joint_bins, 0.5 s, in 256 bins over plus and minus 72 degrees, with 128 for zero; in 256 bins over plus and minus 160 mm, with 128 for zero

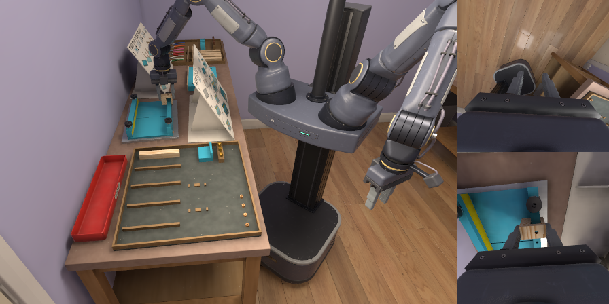R joints 29 35 -44 95 24 41 52, 272 -588 84, 0 0 -100, -75 66 0, 49. L joints 26 21 3 113 -29 42 -118, 378 370 141, 0 0 -100, 91 -42 0, 39. Torso joints 586. Base. Camera 1025 400 713, -61 -50 -62, -64 77 0

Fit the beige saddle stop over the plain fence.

130 131 130 128 130 126 127 96 128 128 128 128 128 128 128 91 128 128 128 128
